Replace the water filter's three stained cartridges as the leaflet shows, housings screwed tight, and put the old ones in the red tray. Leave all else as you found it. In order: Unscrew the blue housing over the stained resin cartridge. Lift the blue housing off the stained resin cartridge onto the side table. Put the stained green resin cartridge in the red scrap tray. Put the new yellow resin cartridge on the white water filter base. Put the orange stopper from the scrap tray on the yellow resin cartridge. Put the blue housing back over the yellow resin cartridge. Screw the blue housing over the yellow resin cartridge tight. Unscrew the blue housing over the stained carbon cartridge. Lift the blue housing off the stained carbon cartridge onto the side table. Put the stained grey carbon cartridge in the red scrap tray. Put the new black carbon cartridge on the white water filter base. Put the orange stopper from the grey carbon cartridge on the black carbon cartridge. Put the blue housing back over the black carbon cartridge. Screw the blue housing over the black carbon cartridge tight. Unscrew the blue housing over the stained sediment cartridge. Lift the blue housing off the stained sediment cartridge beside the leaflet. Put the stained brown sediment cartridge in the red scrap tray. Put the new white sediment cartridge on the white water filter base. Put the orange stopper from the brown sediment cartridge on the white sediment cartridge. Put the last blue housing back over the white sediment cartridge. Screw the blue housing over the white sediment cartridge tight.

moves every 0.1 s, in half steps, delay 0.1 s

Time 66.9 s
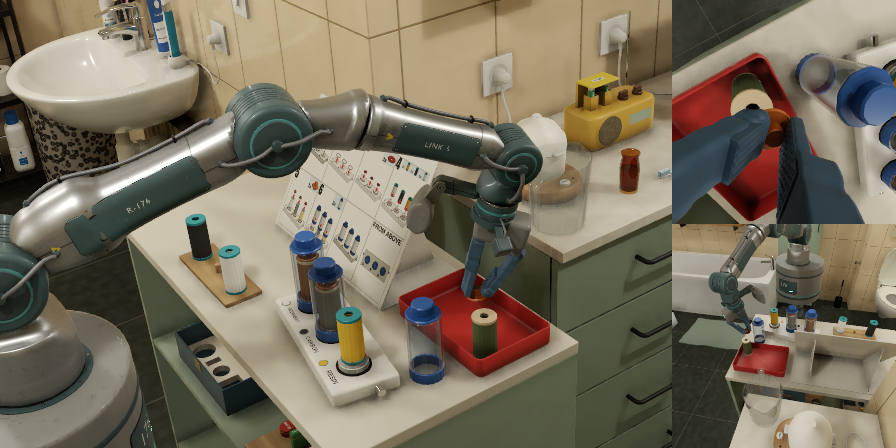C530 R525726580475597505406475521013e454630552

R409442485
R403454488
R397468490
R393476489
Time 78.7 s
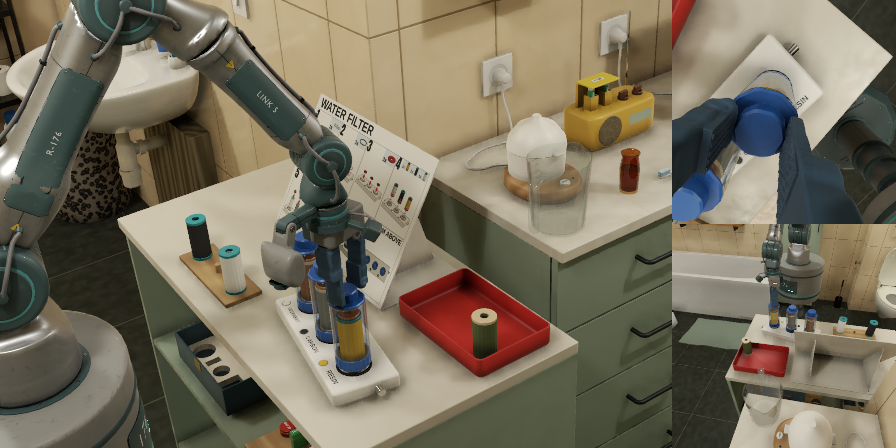C530 R473722572501600500420500440037e417584548

R494502515502624501500
R498502514502624501500
R501502515502624500500
R506502512502624500500
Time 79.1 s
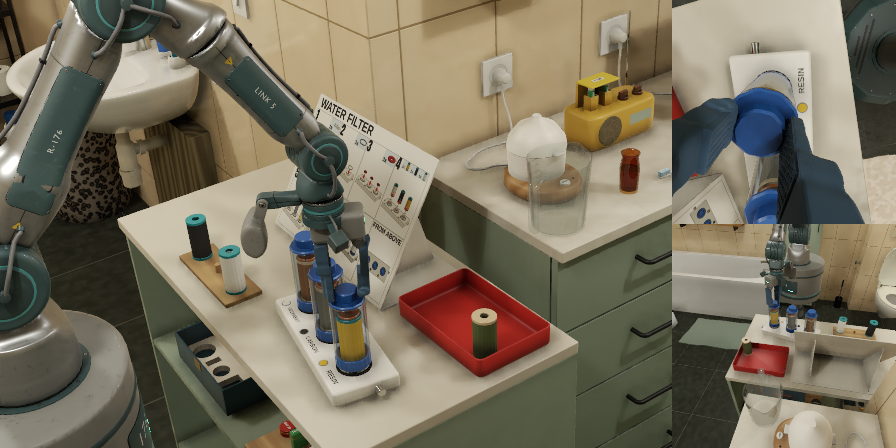C530 R473722575500600499402500522036e417584550

R510502510502624500500
R512502507502624499500
R516502505502624499500
R517500501501624498500
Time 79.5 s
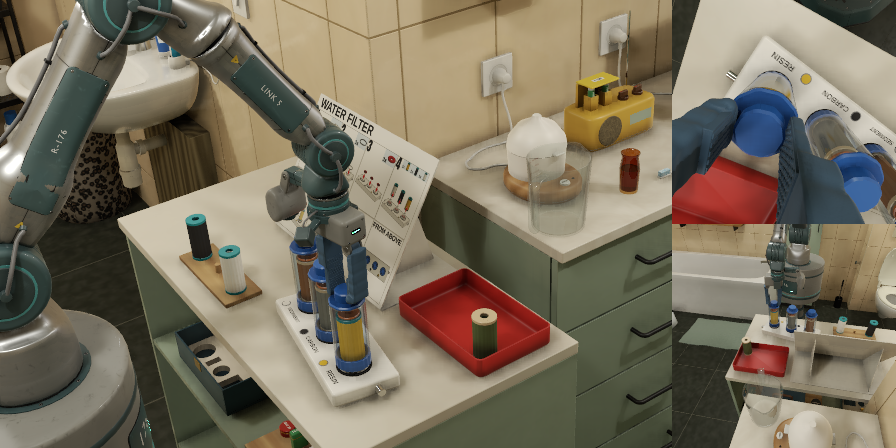C530 R475722578499600499454500589036e419586552

R519500498501624498500
R520500493501624498500
R520502489500624498500
R518502485500624498500
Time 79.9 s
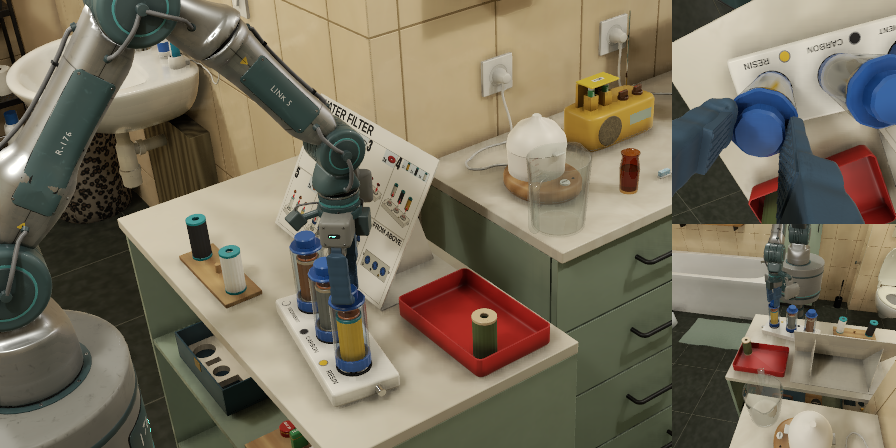C530 R479722579499600500539500592036e421587551

R514502481499624498500
R511502477499624498500
R506502476497624497500
R502500476497622498500
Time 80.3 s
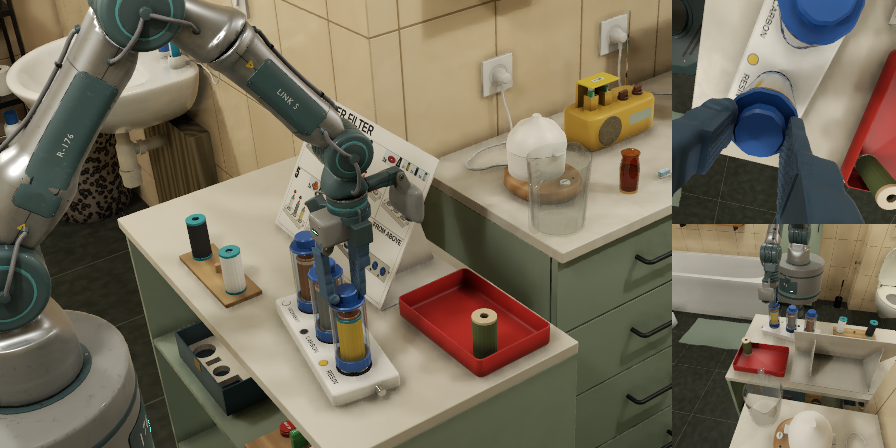C530 R481722576499600501596500529037e422588550

R497500476498622499500
R494498475498622500500
R491500477498620500500
R491500482498602501500
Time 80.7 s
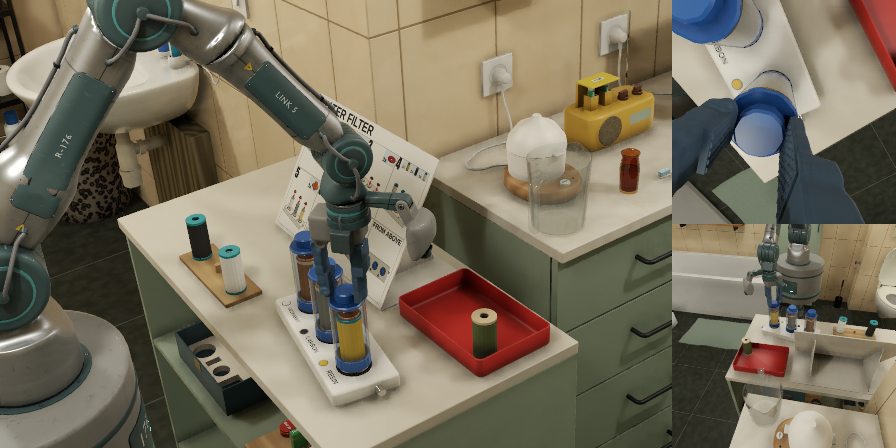C530 R481722572500600501585500447036e421587548

R491500486498578501500
R495500491499544501500
hold
hold
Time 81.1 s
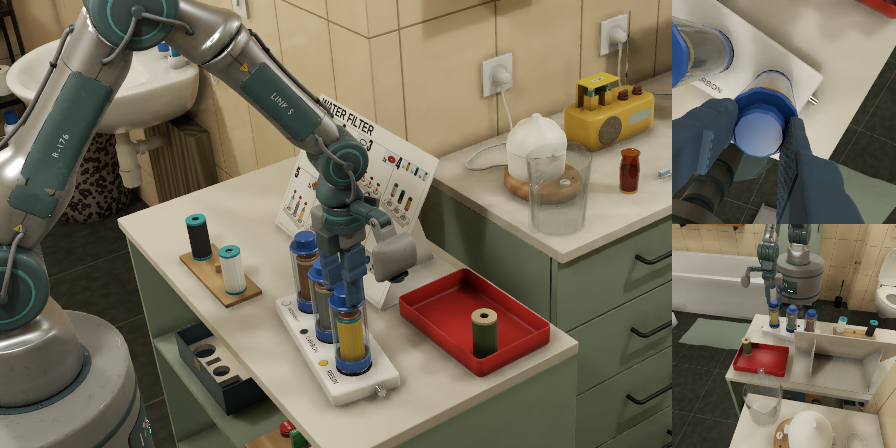C530 R480722571500600500560500420036e421586548

hold
R500500497500500500515
R500500497500500500511
hold
hold
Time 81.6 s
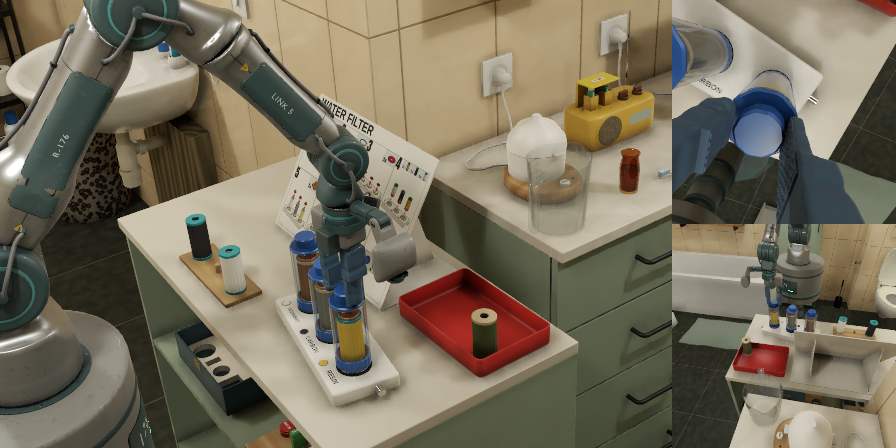C530 R480723570500600500560500420049e421587548

R501496498500480500500
R507494500500446500500
R512494505500412500500
R511494512500390500500
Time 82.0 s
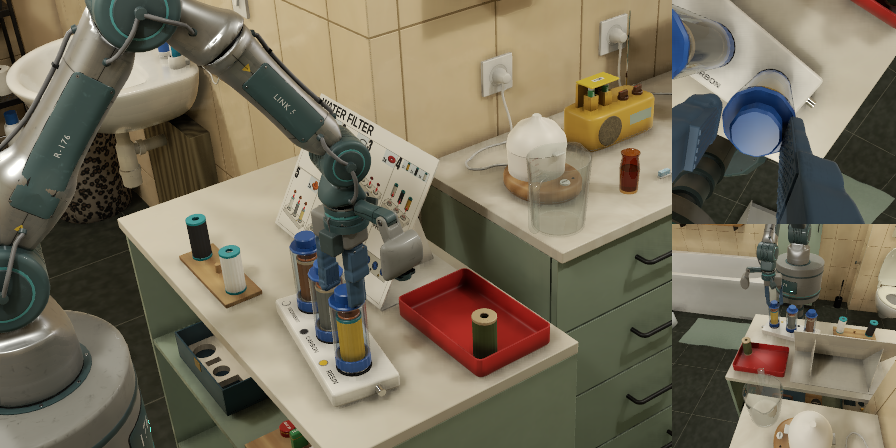C530 R481722571500600500578500437048e422587548

R508496519500378500500
R503496523500374500500
R494498523500374500500
R489498521502376500500
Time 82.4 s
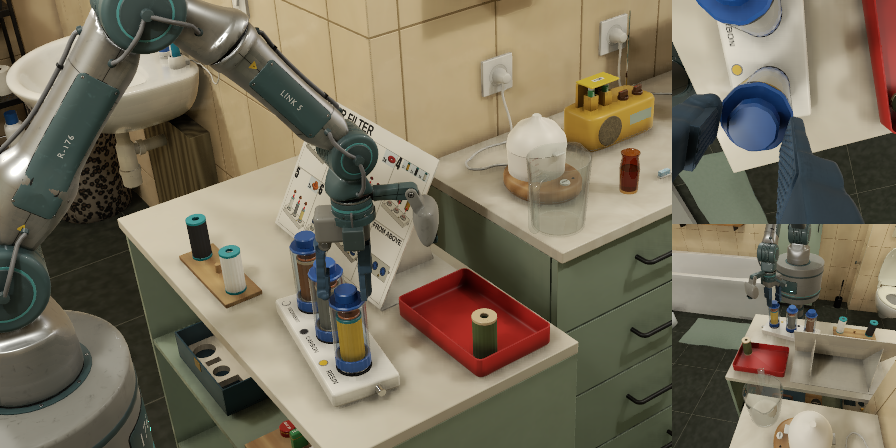C530 R483722575499600499598501518048e422588550

R485500516502376501500
R483500514503376499500
R479498511501374499500
R476498507500376500500
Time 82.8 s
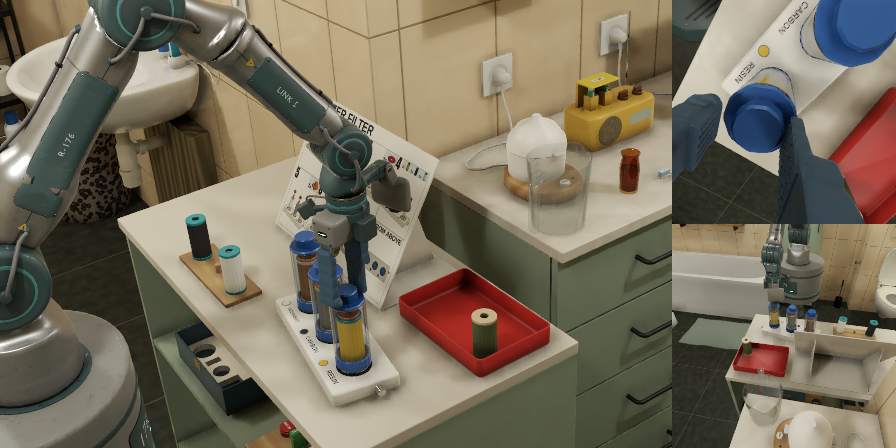C530 R480722578500600500549500587048e421587552

R475496502500376500500
R475498496500376502500
R474496491500374502500
R476496487500374500500
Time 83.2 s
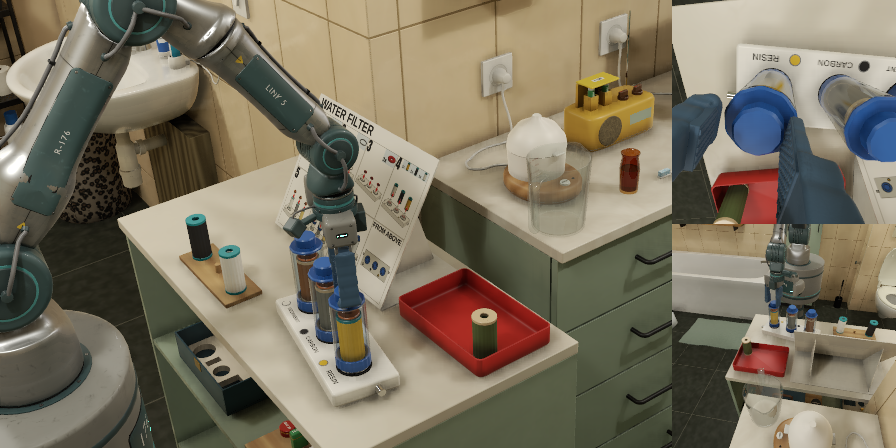C530 R475722579500600500463500593048e418586552

R481496485500388500500
R490498484500410500500
R497500487498440501460
R501500493500472500460
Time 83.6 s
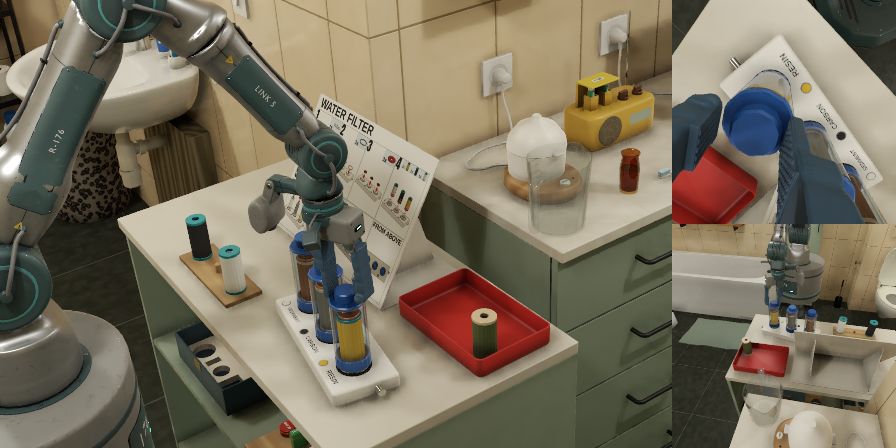C530 R472722576501600500410501544048e417584550

R499498498500492500460
R499498498500500500462
hold
hold
R501498502500520500500
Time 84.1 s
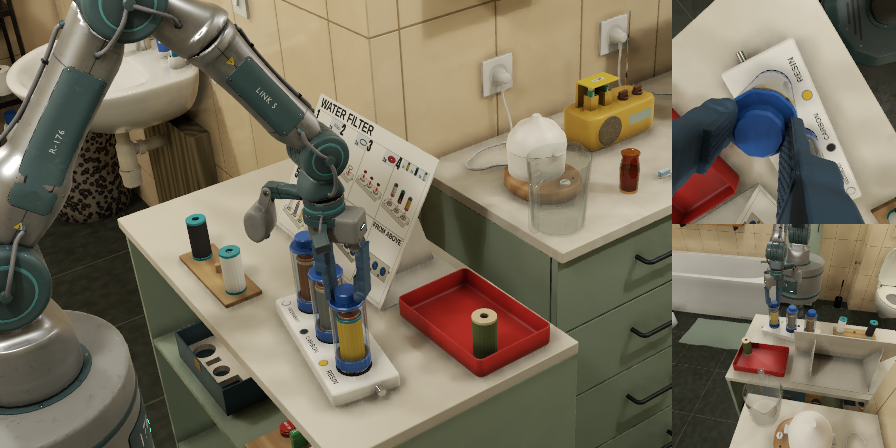C530 R473722576500600500407500538037e417584550

R503498507500556500500
R509500509500590500500
R514500510500610500500
R517500506500620500500
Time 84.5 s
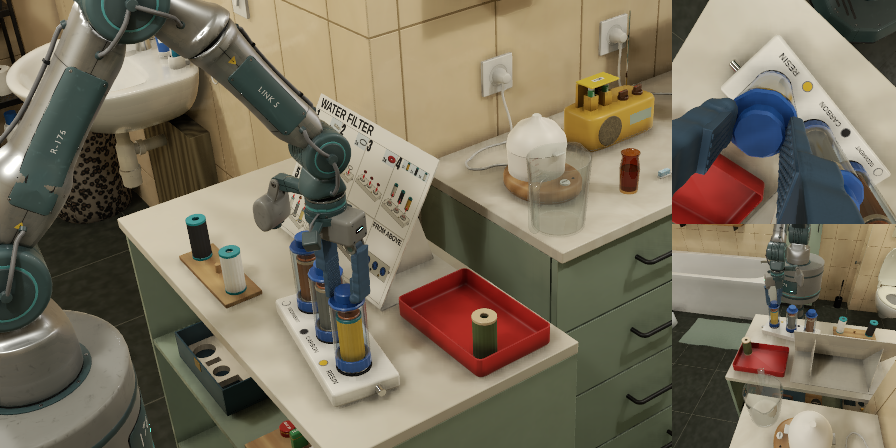C530 R474722578500600500433500574037e418586551

R518498503501624498500
R520498498501624498500
R520498494500626498500
R520498489500626498500
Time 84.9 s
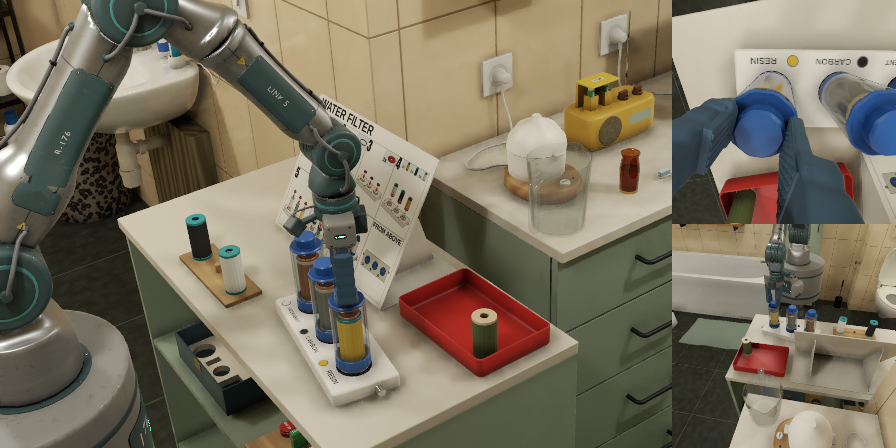C530 R478722579499600500514500599037e420587552

R517498487499624498500
R514498484499624498500
R511498483499624498500
R507498480498624499500
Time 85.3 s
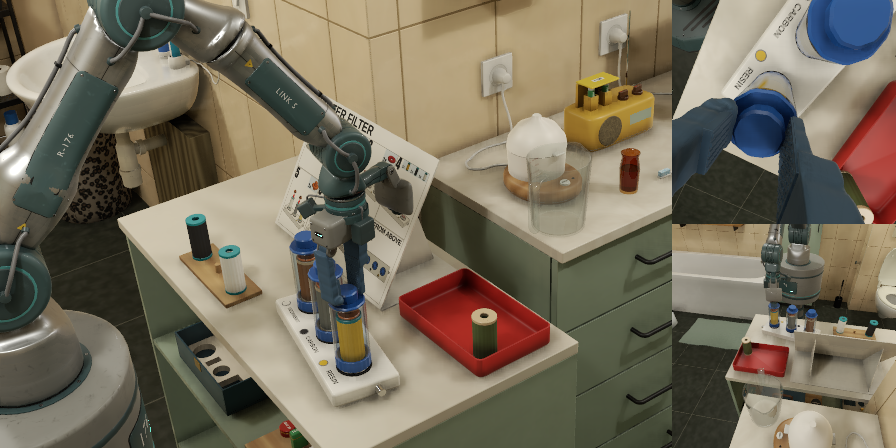C530 R481722577499600501586500551037e422588550

R504500477498624499500
R499500477498626500500
R494500478498626500500
R489500482498612500500
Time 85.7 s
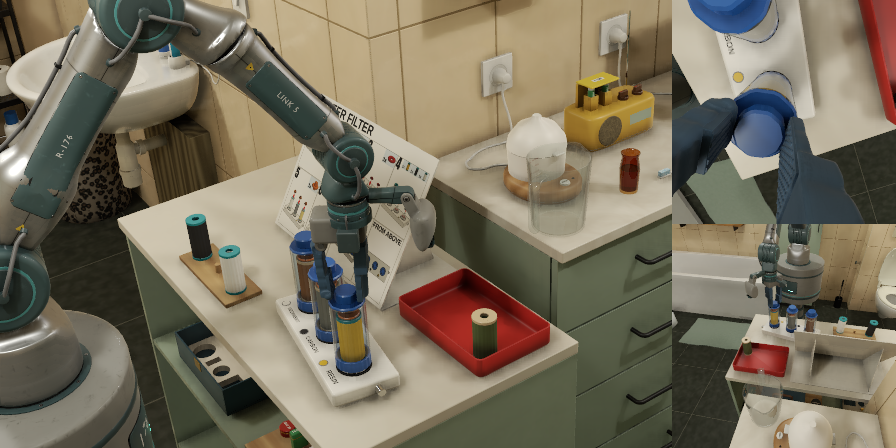C530 R481723573500600501594500466037e422587548

R488500486498590501500
R490500490498560501500
R494500494499530501500
hold
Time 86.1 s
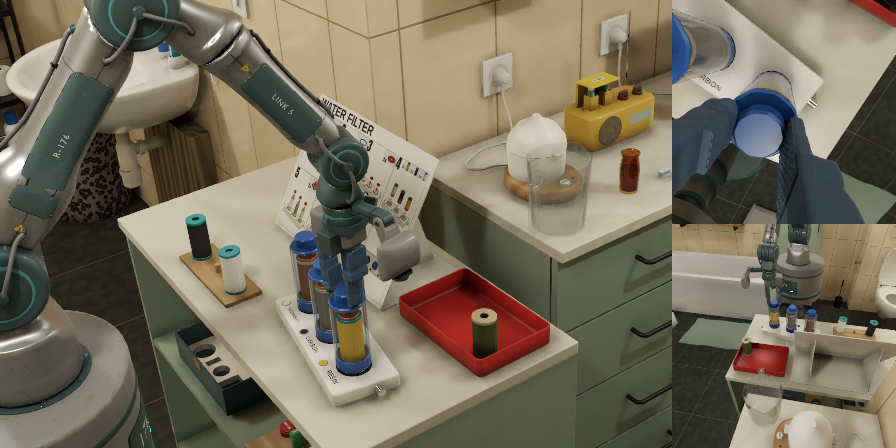C530 R480723571500600501561500421037e421586548

R497500498
hold
R497500498499498502514
R497500498499498502511
hold
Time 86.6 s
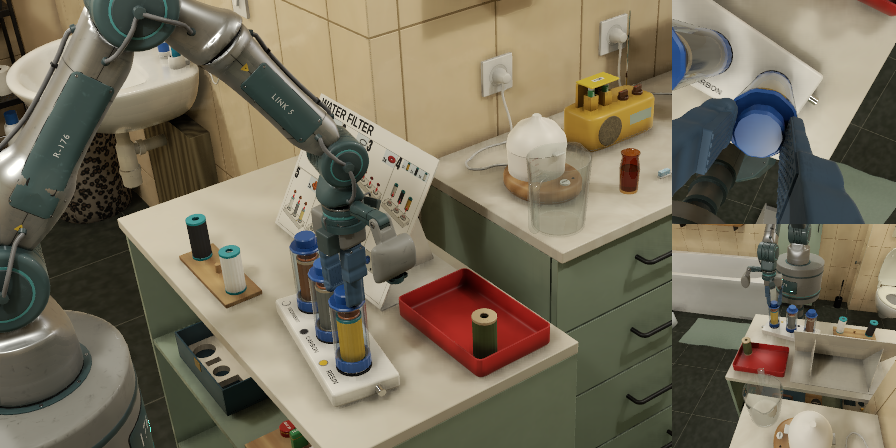C530 R480723571500600500560500420037e421586548

R497500498500500500500
hold
hold
R502496501500480500500
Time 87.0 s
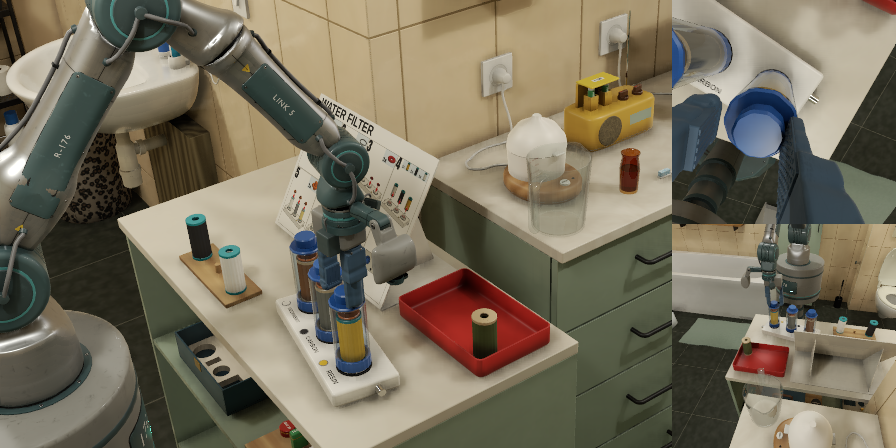C530 R480723570500600500560500420048e421587548

R508496503500444500500
R512496507500410500500
R512498513500388500500
R509498518500378500500
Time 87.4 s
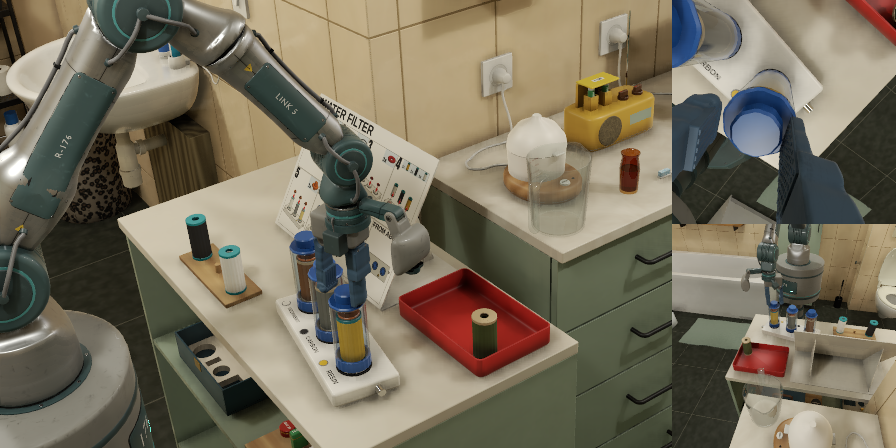C530 R482723572499600500588500453048e422588549

R504498520502376499500
R495498521502376500500
R491498519502376500500
R487496517500374500500
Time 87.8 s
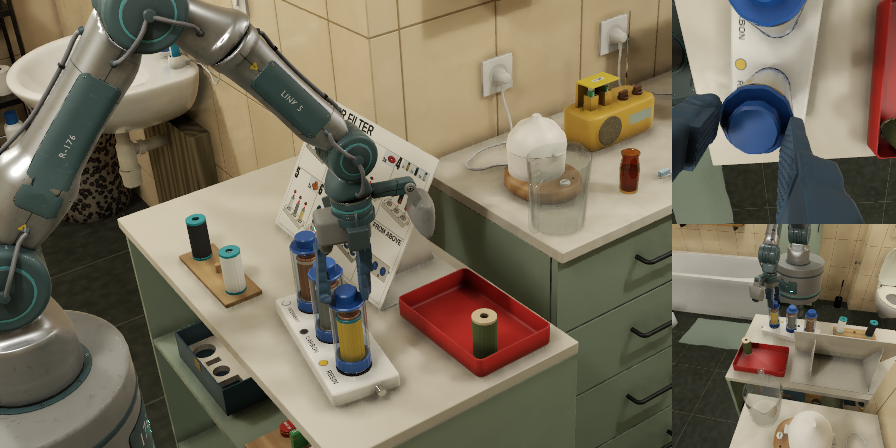C530 R482723576500600500592500538048e422588551

R483496514500374500500
R478496510500376500500
R476496505501376502500
R476496499503376501500
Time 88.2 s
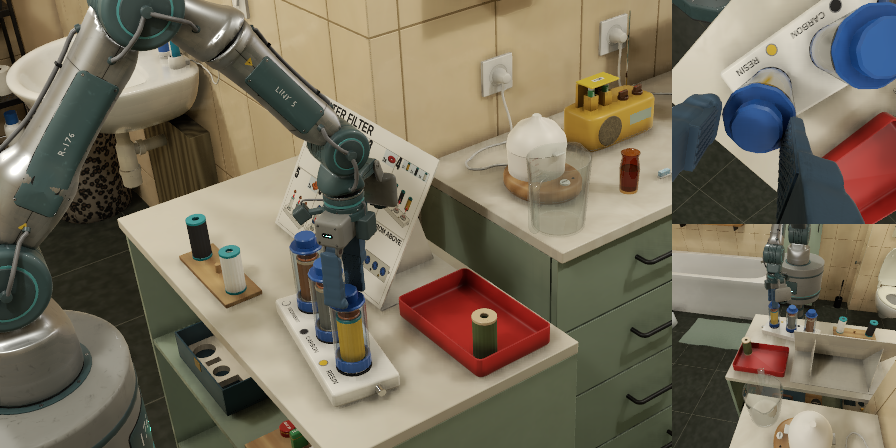C530 R479723579500600499529501596048e420587552

R475496496502376500500
R474498493500376500500
R475498487500374500500
R481498485499386502500
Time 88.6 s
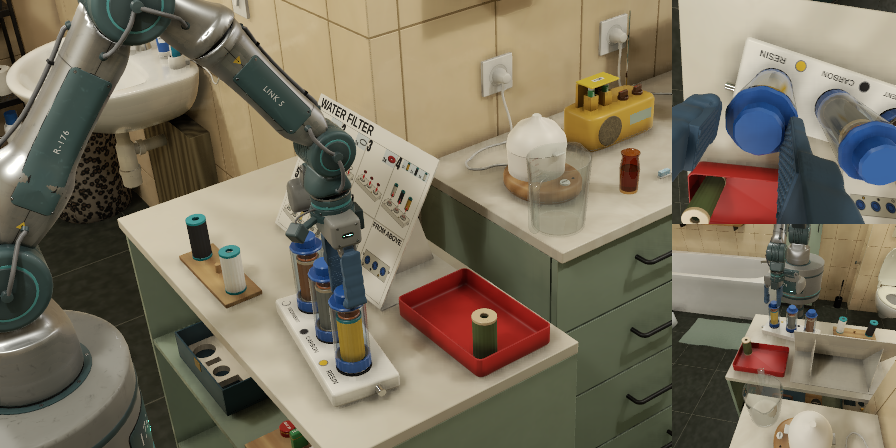C530 R474723578501600500444501583048e418585551

R489498485499408502500
R496498488500440500460
R499498494500472500460
R498498496500494500460
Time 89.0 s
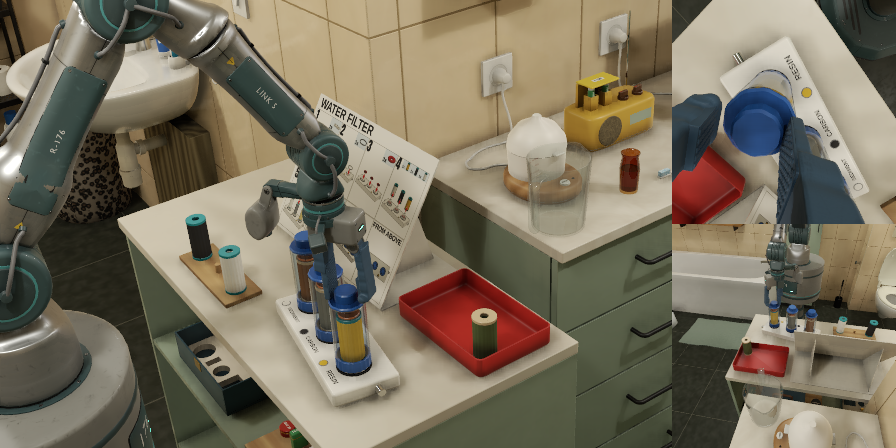C530 R472723576500600500408500539040e417584550

R497498499500500500490
R501498502500520500490
R504498505500556500490
R508498507500590500500
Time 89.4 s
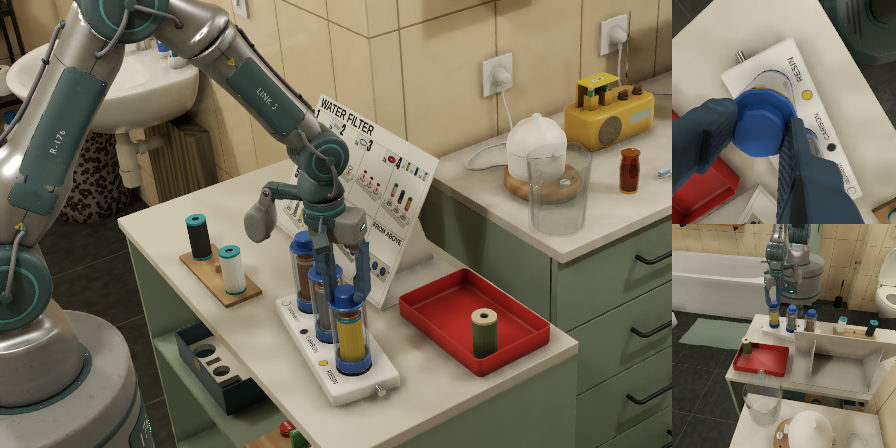C530 R473723576500600500411500546037e417585551

R514498508500612500500
R517498507500622500500
R519498504501626498500
R520498500501626498500
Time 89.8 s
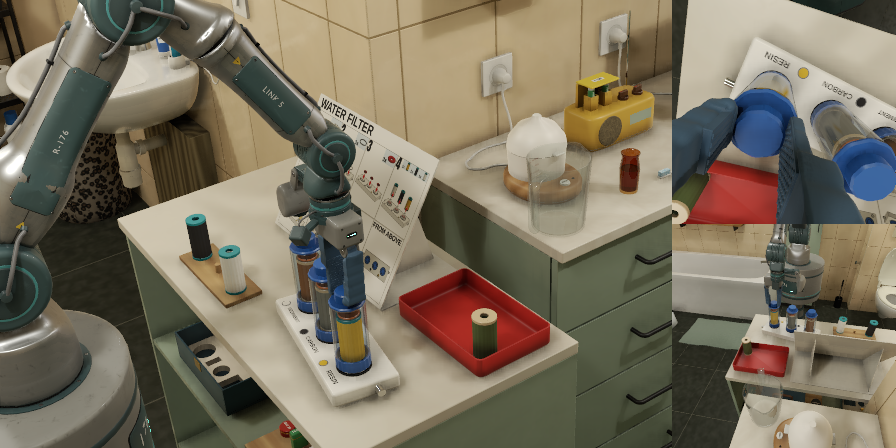C530 R475723579499600500470500596037e419586552

R520498494500624498500
R520498489500624498500
R517498485499626498500
R515498481499626498500
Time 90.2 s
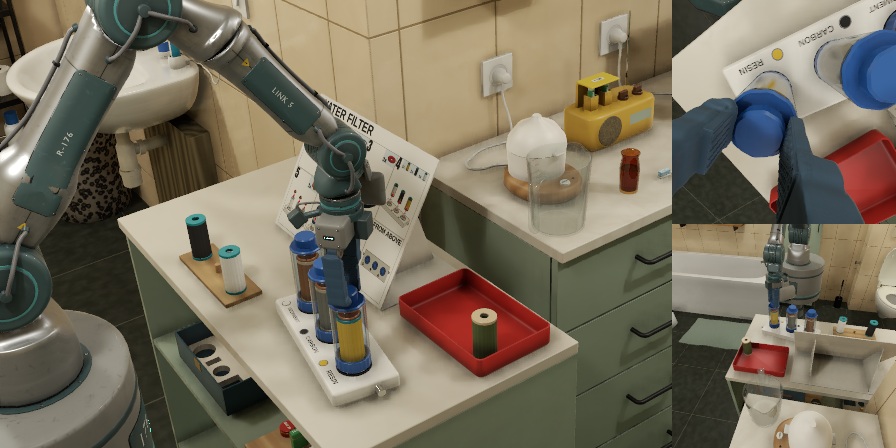C530 R479723578499600500555500583037e421588551

R510498478499624498500
R505498476498624499500
R501498474498626499500
R497498475498626500500
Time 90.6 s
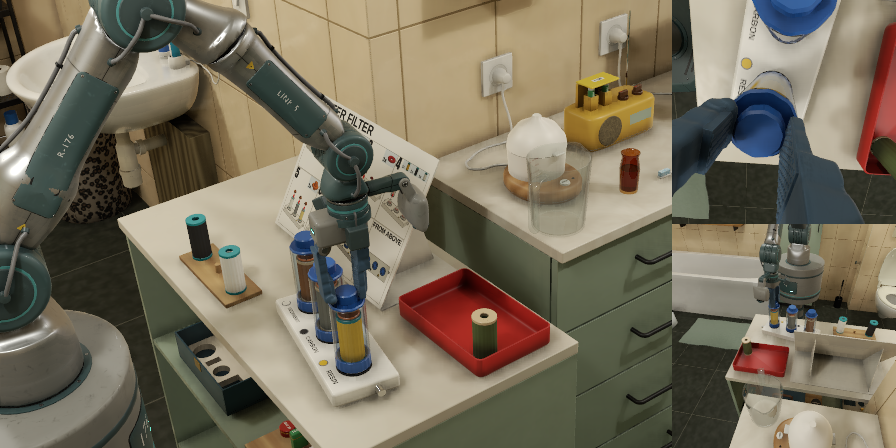C530 R482723575500600501600500510037e422588549

R494498476498624500500
R491498480498612500500
R489498483498592501500
R492498489498562501500
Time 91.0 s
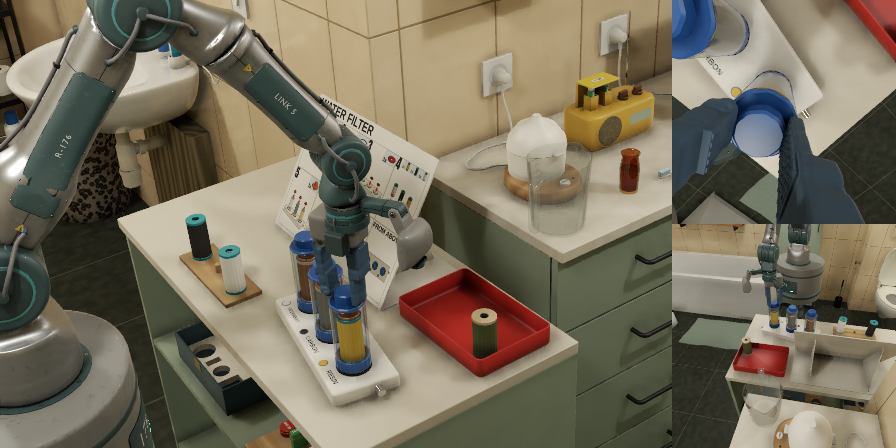C530 R480723571500600501574500433037e421587548

R496498493499530501500
hold
hold
R498498496500500500514
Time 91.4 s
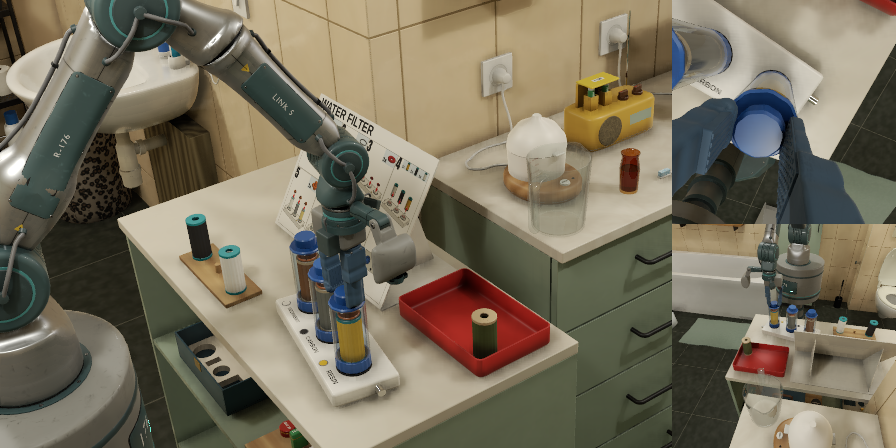C530 R480723571500600500560500420037e421587548

R498498496500500500511
hold
hold
R500496500500492500500
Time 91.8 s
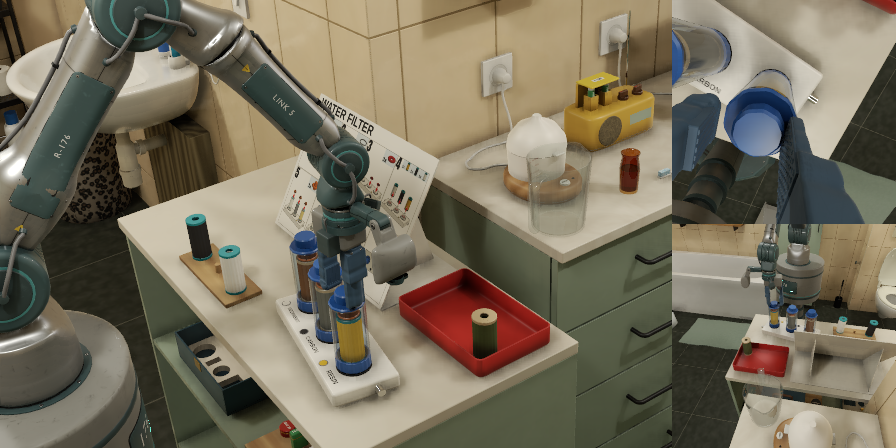C530 R480723570500600500560500420048e421587548

R506496502500462500500
R512496504500428500500
R510498509500398500500
R507498515500382500500
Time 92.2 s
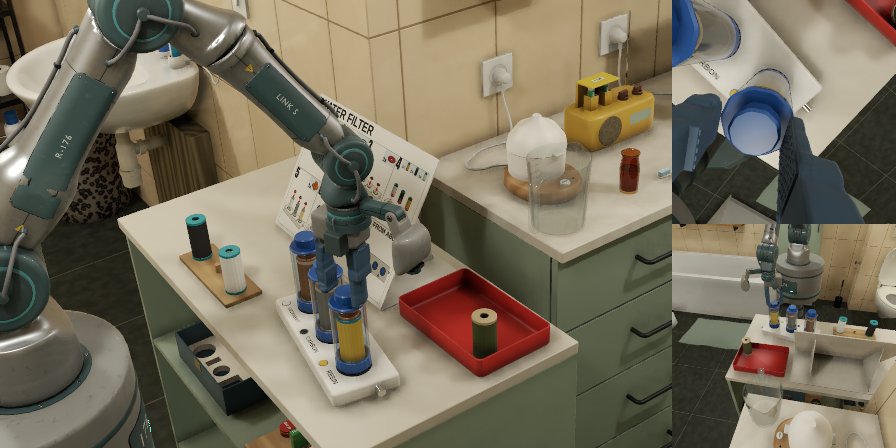C530 R482723571500600500588500453048e422588548

R502498521502376499500
R500496523502376499500
R493498522500376500500
R488498520500374500500
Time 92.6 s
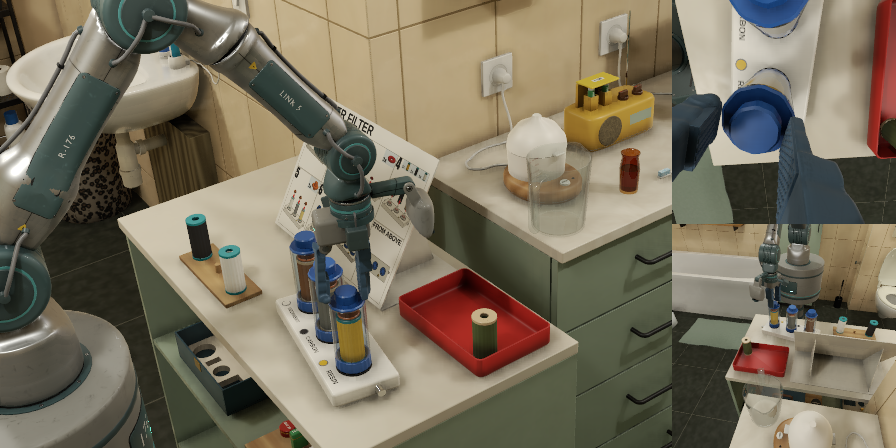C530 R482723576500600499592500538048e422588551

R484500517502374501500
R481498513502376501500
R478498509500376500500
R477496504500376500500
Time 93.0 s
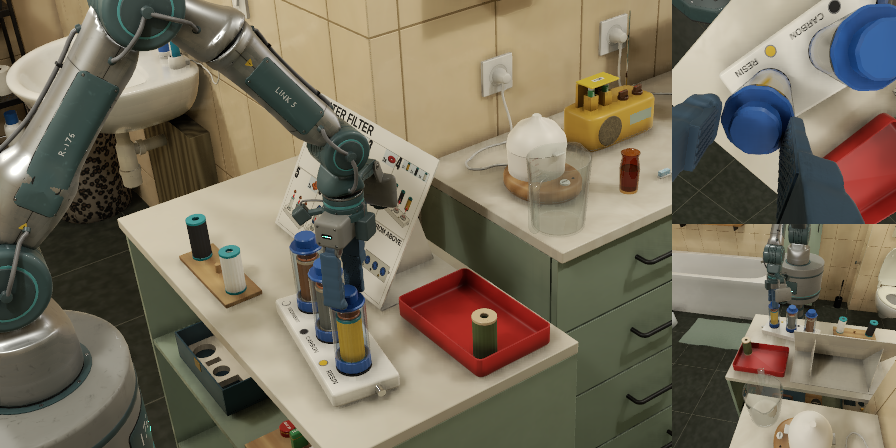C530 R479723579500600499529501596048e421588552

R475496499500374500500
R475496492502374502500
R478498488502376502500
R481498484500380500500
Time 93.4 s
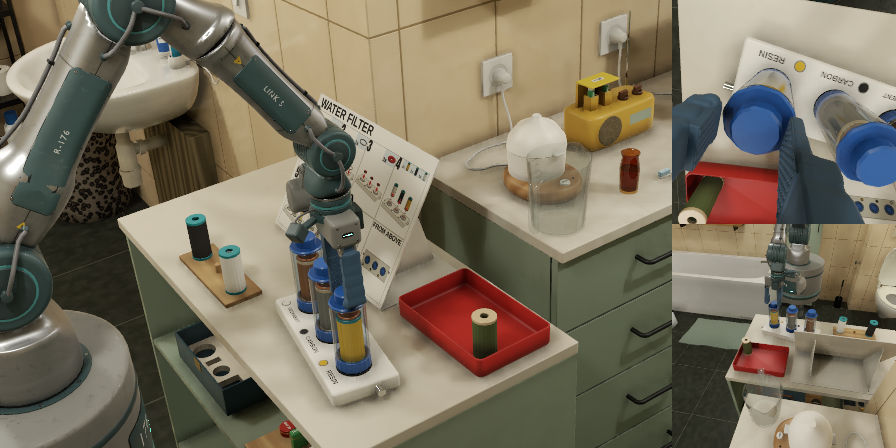C530 R474723579500600500444500583048e418586552

R487498484500398500500
R493496484500422500460
R498498489500456500460
R499498494500484500460
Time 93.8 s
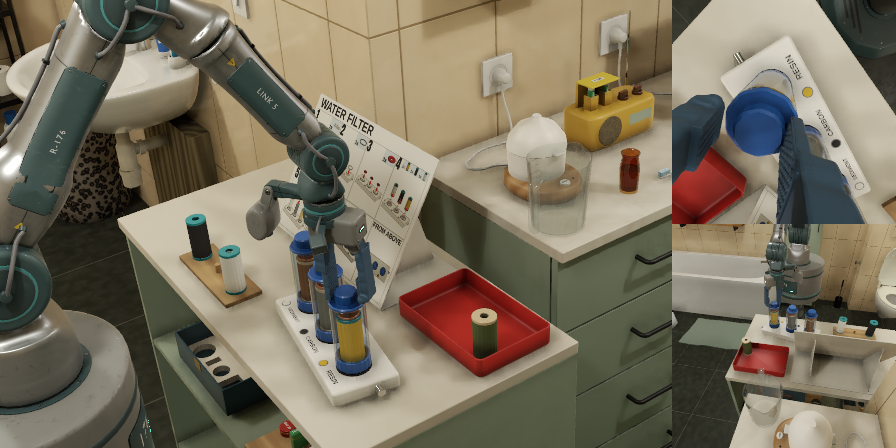C530 R473723576500600500408500539037e417585550

R498498496498498501490
R499498498498508501490
R503498501500538500490
R507498506500574500500
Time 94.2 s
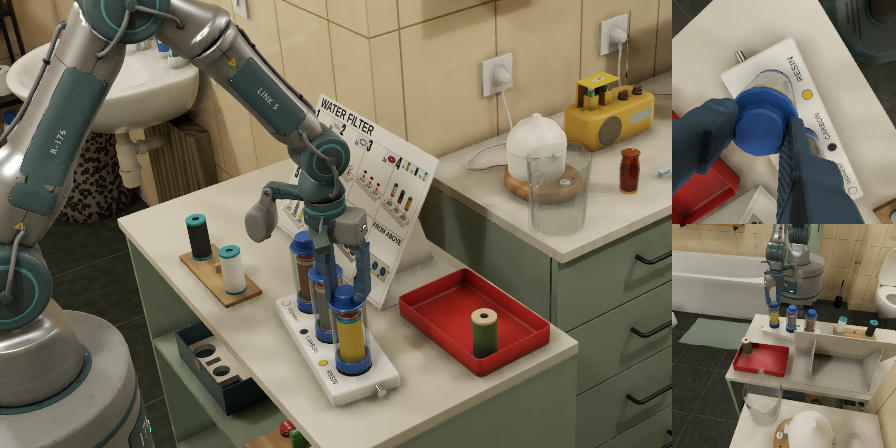C530 R473723577500600500411500546036e418585551

R511498508500604500500
R515498507500618500500
R519498503501624499500
R521498500499626497500
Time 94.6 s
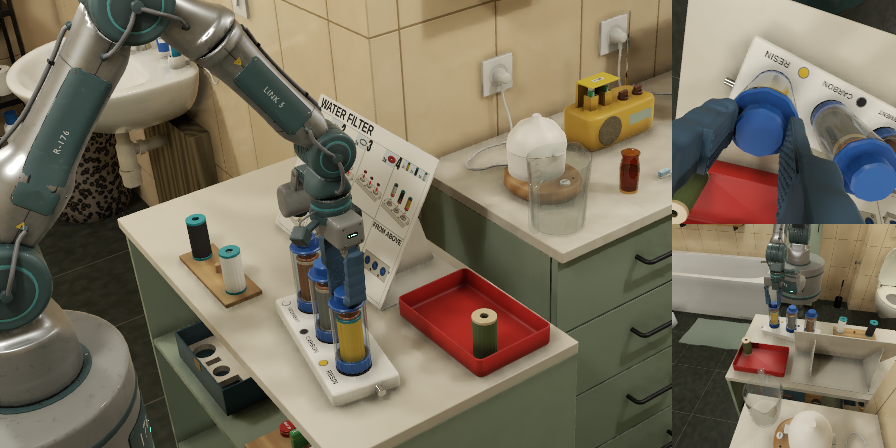C530 R476723579499600500470500595036e419586552

R520498496499626497500
R519498492500626498500
R516498488500626498500
R515498484499626498500
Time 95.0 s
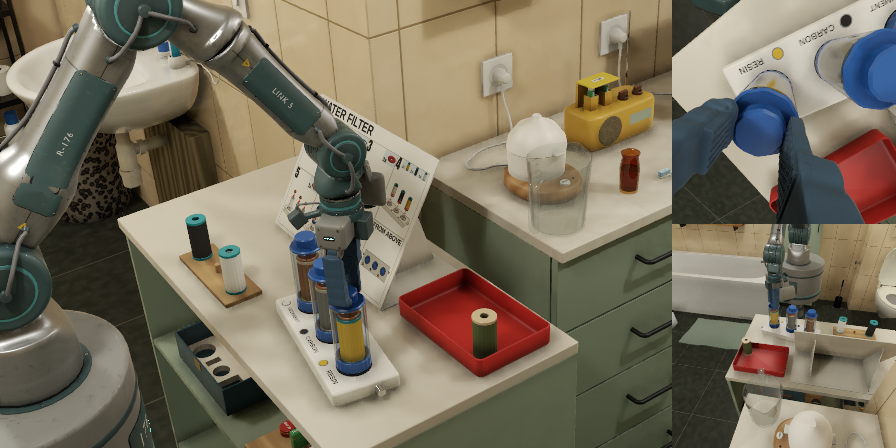C530 R480723578500600500555500584036e421588551

R511498481500626500500
R510498479500626500500
R505498477498626499500
R501498477497626501500
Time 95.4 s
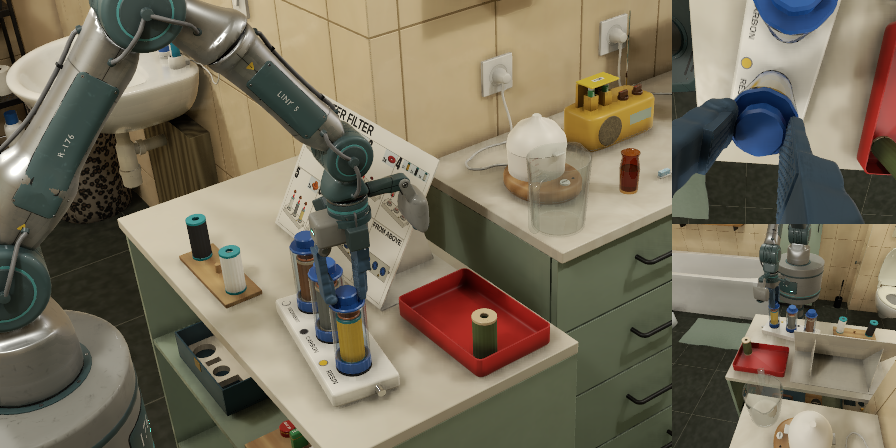C530 R482723575500600501599500510036e422588550

R496498479498626502500
R492498481498622500500
R491498486498604501500
R492498491498580501500
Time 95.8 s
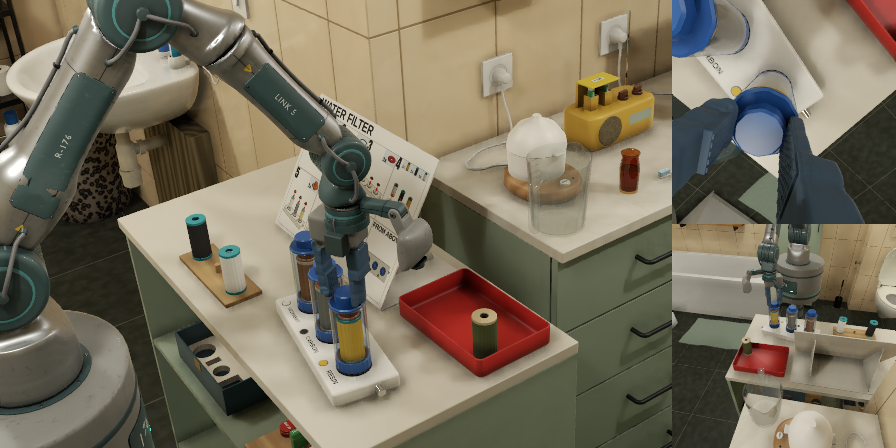C530 R480723571500600500575500433036e422587548

R496498496500544500500
R498498499500518500500
hold
hold
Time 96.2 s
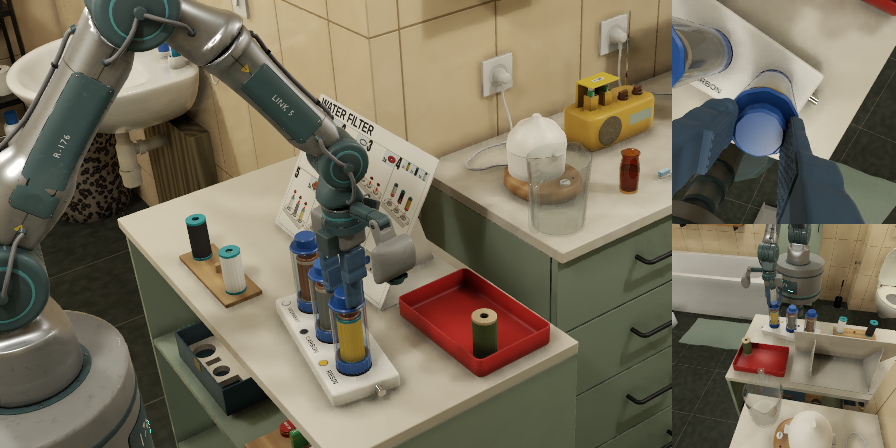C530 R480723571500600500560500420036e421587548

R502498501500500500515
R502498501500500500511
hold
R500498500
R498496499500494500500
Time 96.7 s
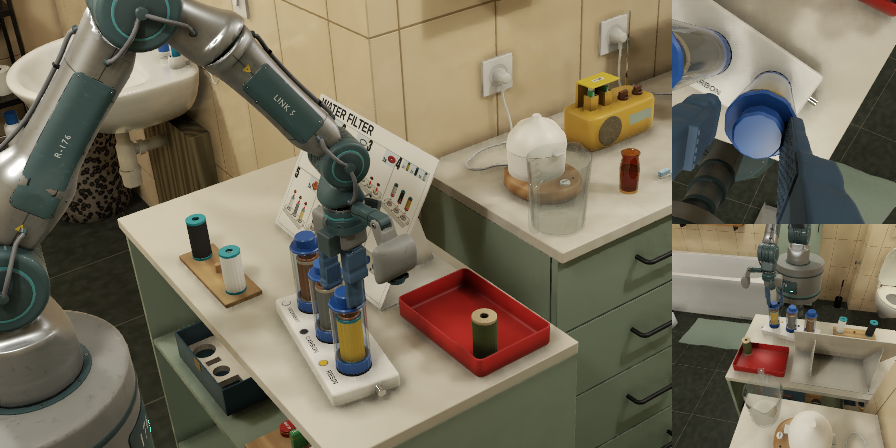C530 R480723571500600500560500420047e422587548

R503496500500464500500
R510496503500430500500
R512498508500402500500
R509498514500388500500
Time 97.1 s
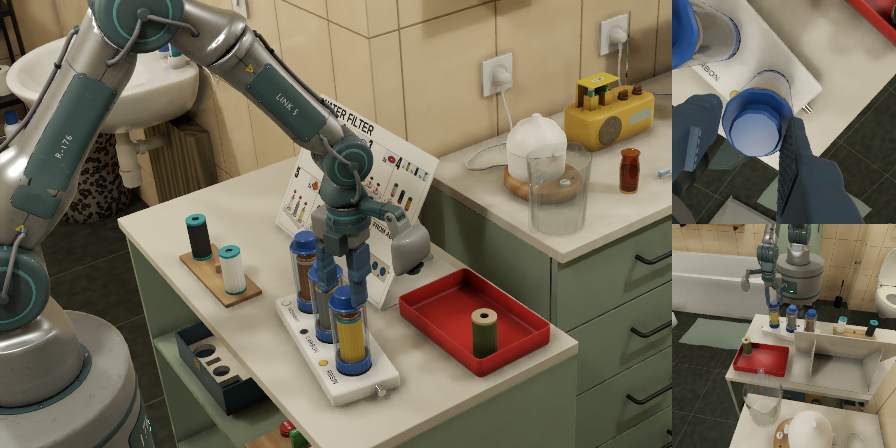C530 R482723572500600500588500452047e422588549

R502496520500382500500
R498496520500380500500
R492498519502380500500
R490498517502380500500
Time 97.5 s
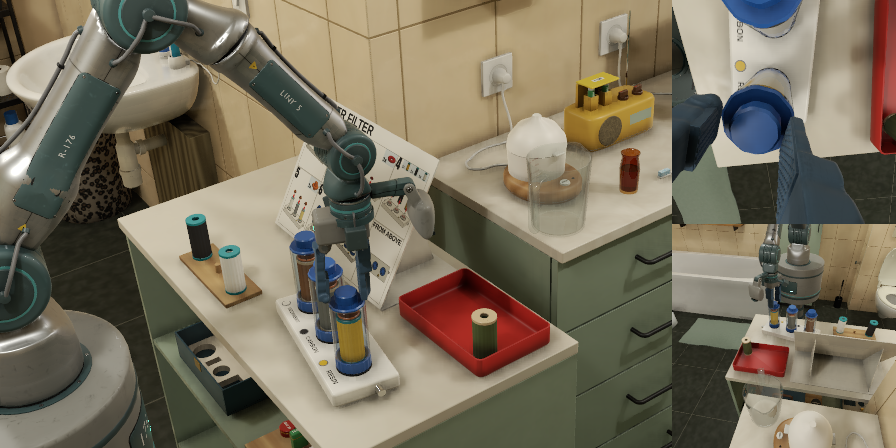C530 R482723576500600499594500534047e422588551

R486498516502380501500
R483498513500380500500
R479498510500380500500
R478498507500380500500
